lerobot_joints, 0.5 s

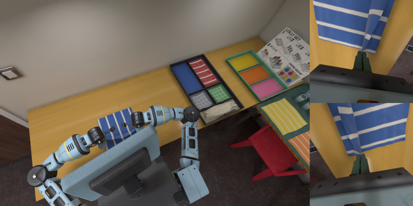R joints 128 35 -82 114 -89 96 -11, 475 -123 911, 12 0 -99, 99 0 12, 2. L joints 126 32 -81 113 -90 98 -9, 475 106 911, 12 0 -99, -99 0 -12, 2. Torso joints 312. Base. Camera 123 -47 1943, 41 -22 -89, -40 -91 4
{"right_j1.pos": 127.6, "right_j2.pos": 34.9, "right_j3.pos": -82.2, "right_j4.pos": 114.3, "right_j5.pos": -89.5, "right_j6.pos": 96.4, "right_j7.pos": -10.6, "right_grip.pos": 2, "left_j1.pos": 126.4, "left_j2.pos": 31.7, "left_j3.pos": -80.8, "left_j4.pos": 112.9, "left_j5.pos": -90.4, "left_j6.pos": 97.8, "left_j7.pos": -9.1, "left_grip.pos": 2, "t1.pos": 311.6, "forward.pos": 0.0, "left.pos": 0.0, "turn_left.pos": 0.0}

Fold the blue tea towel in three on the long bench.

{"right_j1.pos": 124.7, "right_j2.pos": 30.8, "right_j3.pos": -82.6, "right_j4.pos": 99.8, "right_j5.pos": -81.4, "right_j6.pos": 100.0, "right_j7.pos": -19.7, "right_grip.pos": 0, "left_j1.pos": 123.4, "left_j2.pos": 28.1, "left_j3.pos": -81.2, "left_j4.pos": 98.7, "left_j5.pos": -82.6, "left_j6.pos": 100.8, "left_j7.pos": -18.1, "left_grip.pos": 0, "t1.pos": 311.6, "forward.pos": 0.1, "left.pos": 0.0, "turn_left.pos": 0.0}
